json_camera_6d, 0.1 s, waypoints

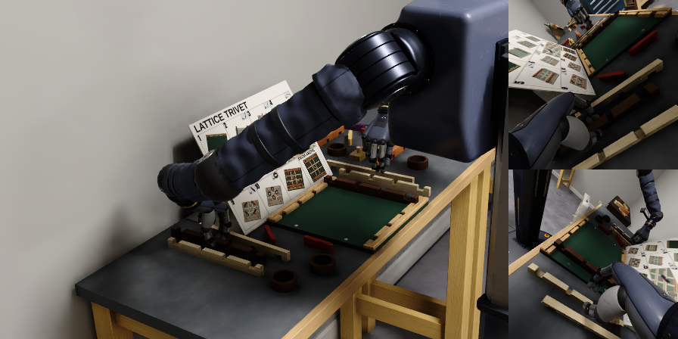R 351 -13 2020, 6 92 39, -59 35 -73, 25, tips 15 26 124, 23 67 125, 7 67 125, -10 40 66, -21 39 60. L -91 167 1765, 6 92 40, -59 35 -73, 14, tips 15 -32 124, 24 -61 125, 7 -61 125, -10 -40 65, -21 -39 59. Base. Camera 866, -6 -92 -39
{"right": {"position": [0.351, -0.013, 2.020], "rotation": [0.808, 0.186, -0.558, -0.585, 0.352, -0.731], "gripper": 0.025, "thumb": [0.015, 0.026, 0.124], "index": [0.023, 0.067, 0.125], "middle": [0.007, 0.067, 0.125], "ring": [-0.010, 0.040, 0.066], "little": [-0.021, 0.039, 0.060]}, "left": {"position": [-0.091, 0.167, 1.765], "rotation": [0.807, 0.193, -0.557, -0.587, 0.351, -0.729], "gripper": 0.014, "thumb": [0.015, -0.032, 0.124], "index": [0.024, -0.061, 0.125], "middle": [0.007, -0.061, 0.125], "ring": [-0.010, -0.040, 0.065], "little": [-0.021, -0.039, 0.059]}, "base": [0.000, 0.000, 0.000]}

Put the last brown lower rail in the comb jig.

{"right": {"position": [0.352, -0.013, 2.019], "rotation": [0.809, 0.186, -0.558, -0.585, 0.352, -0.731], "gripper": 0.026, "thumb": [0.015, 0.027, 0.124], "index": [0.024, 0.068, 0.125], "middle": [0.007, 0.067, 0.125], "ring": [-0.010, 0.040, 0.065], "little": [-0.021, 0.039, 0.060]}, "left": {"position": [-0.091, 0.166, 1.765], "rotation": [0.802, 0.199, -0.564, -0.596, 0.347, -0.724], "gripper": 0.000, "thumb": [0.017, -0.053, 0.117], "index": [0.022, -0.053, 0.122], "middle": [0.005, -0.051, 0.121], "ring": [-0.010, -0.040, 0.063], "little": [-0.021, -0.039, 0.058]}, "base": [0.000, 0.000, 0.000]}
